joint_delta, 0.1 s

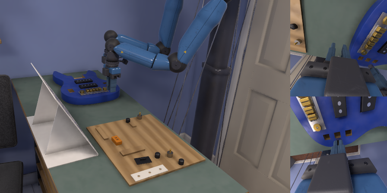R joints 2 1 108 0 -109 -12, 436 -230 110, 0 -1 -100, 17 -99 1, 4. L joints -32 18 86 0 -104 48, 475 -32 109, 0 0 -100, 27 -96 0, 23. Torso joints 819. Base. Camera 812 1263 652, -35 -85 -40, -94 35 7

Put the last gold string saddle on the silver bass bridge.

R454500500507501544496 L527467547499484486493 B500500500
